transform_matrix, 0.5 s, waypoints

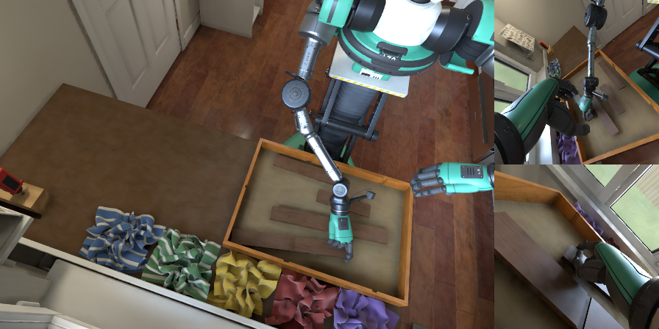R 583 62 734, 17 8 -98, 91 37 19, 0, tips 32 78 94, 29 109 122, 5 40 64, -10 38 59, -22 38 54. L 483 170 1092, 0 0 -100, -1 100 0, 71, tips 15 -4 124, 21 -90 125, 4 -89 125, -12 -89 121, -27 -90 109. Base. Camera 943 -235 1764, -47 -8 -88, -30 95 7
right matrix: -0.378 0.909 0.175 0.583 0.926 0.370 0.081 0.062 0.009 0.192 -0.981 0.734; gripper: 0.000; thumb: 0.032 0.078 0.094; index: 0.029 0.109 0.122; middle: 0.005 0.040 0.064; ring: -0.010 0.038 0.059; little: -0.022 0.038 0.054
left matrix: -1.000 -0.006 -0.001 0.483 -0.006 1.000 0.000 0.170 0.001 0.000 -1.000 1.092; gripper: 0.071; thumb: 0.015 -0.004 0.124; index: 0.021 -0.090 0.125; middle: 0.004 -0.089 0.125; ring: -0.012 -0.089 0.121; little: -0.027 -0.090 0.109
base: 0.000 0.000 0.000

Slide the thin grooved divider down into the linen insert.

right matrix: -0.379 0.909 0.173 0.583 0.925 0.370 0.080 0.062 0.008 0.191 -0.982 0.741; index: 0.028 0.109 0.122; ring: -0.010 0.038 0.058
left thumb: 0.014 -0.004 0.124; little: -0.027 -0.091 0.109
